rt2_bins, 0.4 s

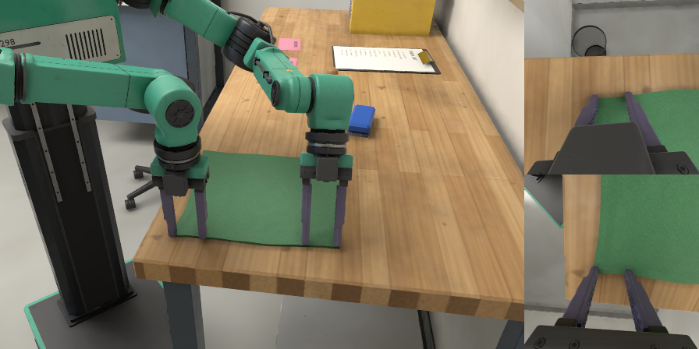R 458 58 15, 0 1 -100, 68 73 1, 40. L 608 223 18, 33 -29 -90, -66 -75 0, 40. Camera 1023 -213 531, -67 50 -55, 60 80 1

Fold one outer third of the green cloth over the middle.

0 129 129 128 128 128 128 160 127 126 128 128 128 128 160
